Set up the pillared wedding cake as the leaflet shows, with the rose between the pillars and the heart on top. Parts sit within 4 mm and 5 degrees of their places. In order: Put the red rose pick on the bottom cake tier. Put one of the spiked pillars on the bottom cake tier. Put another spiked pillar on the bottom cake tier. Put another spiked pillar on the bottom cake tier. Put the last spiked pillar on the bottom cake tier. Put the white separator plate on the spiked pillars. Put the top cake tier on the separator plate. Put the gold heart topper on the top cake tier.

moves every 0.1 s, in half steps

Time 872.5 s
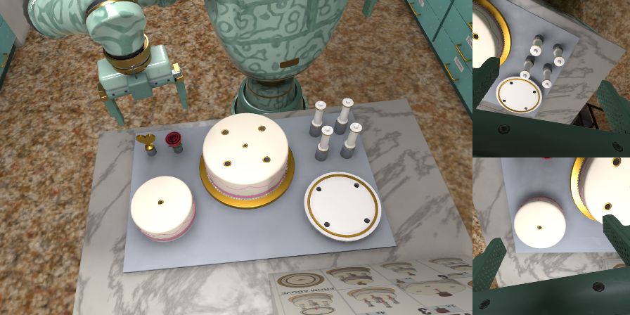C558 R451628358500600499597501526110e404602402 L548616402498600502596502528110e611568431

hold
B500496498
B499487494
R497500501 B498476490
L491498500 B498471487
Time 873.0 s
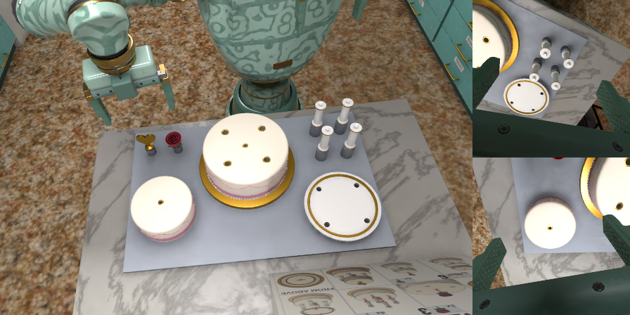C558 R442627358500600499597501524110e397602403 L540616399498600502597502526110e605568428

B499475488
B499485493
hold
hold
hold
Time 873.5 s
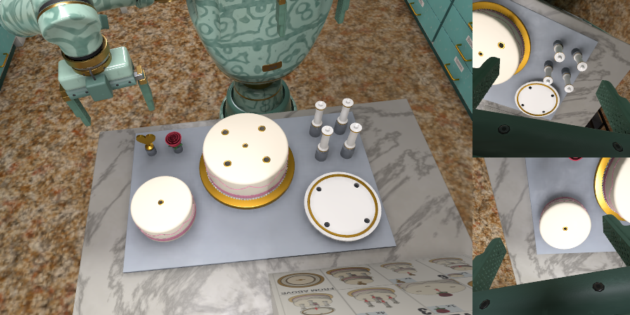C558 R435627358500600499598501522110e389602404 L533616398498600502597502524110e597567425

hold
hold
hold
R503500504500498500460 L505500503500502500460
R506514511499484497460 L519508498500516500460
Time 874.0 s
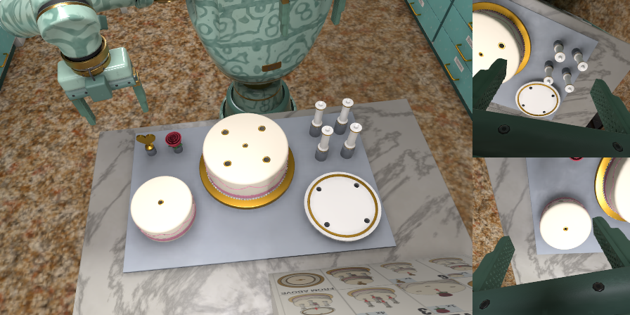C558 R435628358500600499597500524074e389602404 L533616398498600502597501522080e597568425

R511530523495466496467e485516517 L535520492500532500460
R517546534494448493500 L555532491500552500474
R523556540494436490500 L569538490500564500500
R522564542494430489500 L574542488500570500500
R521566541493428488500 L574544488500572500500
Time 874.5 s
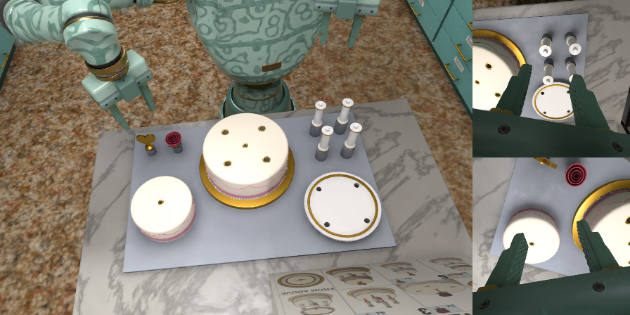C558 R440642366509599496572496569057e383609411 L548625393498600503596502471044e610581423

R519566540493428488500 L574546488500572500500e557582505
R517566539492428489500e487510523 L575548487499570497500e551586509
R517570539492426489500e482512538 L574552484499572497500
R516574536493428488500 L572552483501572498500
R514572531494436489500 L568552488501572498500e540564528
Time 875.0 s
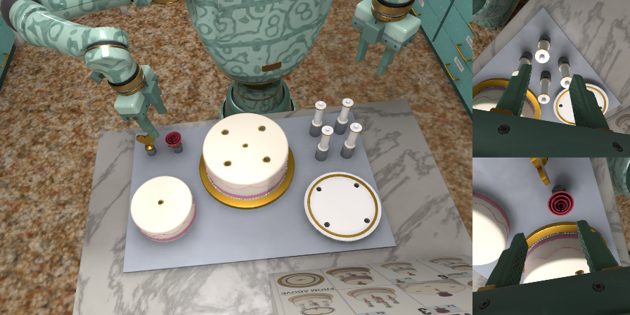C558 R445661375521598499515498599057e379613420 L565639388500600503558502419044e624603426

R510564525495446491500 L564554490498570499500e536554532
R508552517495468496500 L556556493498564499500e531550532
R504540511 L548554496500558500500
R500522504 L531542499501546498500
R499508502500500500500 L516530499499532497500
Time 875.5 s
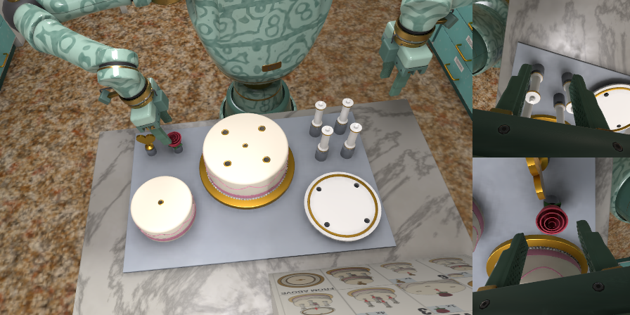C558 R447672378524597501495500600057e378615422 L575652387502600502511502401044e631617434

L504516500498516499500
hold
hold
R500498500
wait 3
R499498502 L497498501
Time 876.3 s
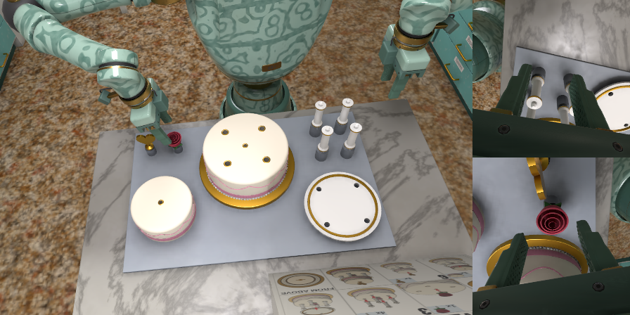C558 R447672378524597501495500600057e378615422 L575653387502600502507501400044e631620434

hold
hold
hold
R506520501
R512542503503500499500
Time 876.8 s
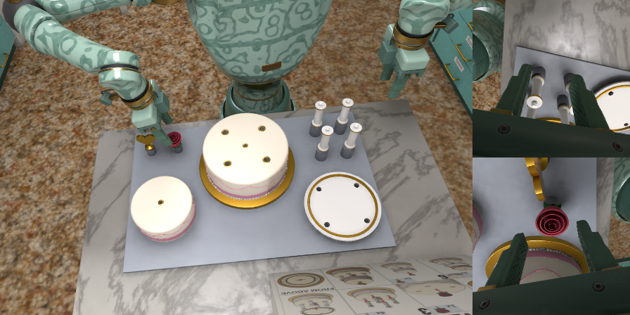C558 R448674378524597502495500600057e378615422 L575653388502600501507501400044e631619434

R514550504
R513542501
R508526502
R504514502
R500506500500500500500
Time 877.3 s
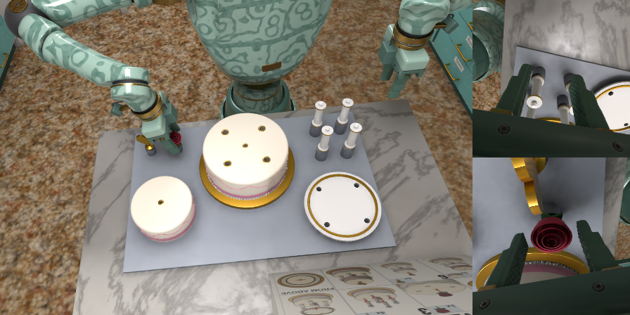C558 R450683378524597503495498600057e379617419 L575653387502600502507501400044e631619434

hold
hold
R501498503500500500477
hold
hold
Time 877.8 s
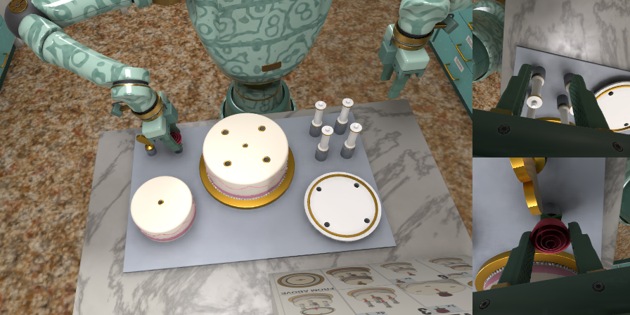C558 R450683378524597503495498600039e379617418 L575653387502600502507501400044e631619434

R500500500
R500496500
R500478500500500500493
R500454500500500500504
R504426502
R512406499
